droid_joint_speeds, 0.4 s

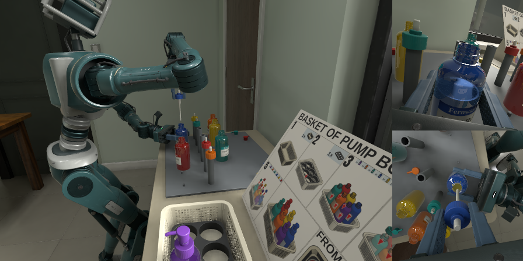R joints 95 59 -70 127 -72 108 -168, 335 -221 1070, 0 0 -100, -86 52 0, 31. L joints 40 8 -95 100 -53 -36 -88, 339 -227 895, 51 -86 0, -86 -51 0, 53. Torso joints 383. Base. Camera -114 -1010 1241, 52 78 -34, 82 -57 -4

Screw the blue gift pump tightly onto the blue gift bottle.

[-0.25, 0.06, -0.11, 0.13, -0.29, -0.20, -0.02, 0.77, 0.00, 0.00, 0.00, 0.00, 0.00, 0.00, 0.00, 0.61, 0.000, 0.000, 0.000, 0.000]
